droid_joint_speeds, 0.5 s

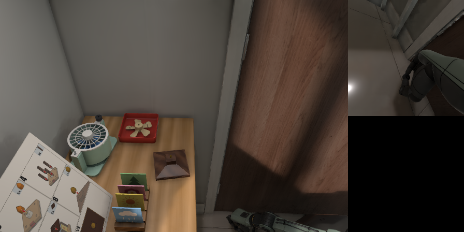R joints 34 -4 70 -15 -31 23, 431 -251 77, 0 -1 -100, 69 -73 0, 8, tips 22 37 128, 24 74 130, 8 54 78, -13 50 69. Torso joints 171. Base. Camera 735 410 1426, 3 -76 -65, -100 -4 0

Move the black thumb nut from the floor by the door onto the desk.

[-0.13, -0.09, 0.26, 0.26, -0.13, -0.40, 1.00, 0.000, 0.000, 0.000, 0.000, 0.000, 0.000, 0.000, 0.000, 0.000, 0.000, 0.000, 0.000, 0.000, 0.000, 0.000, 0.000]
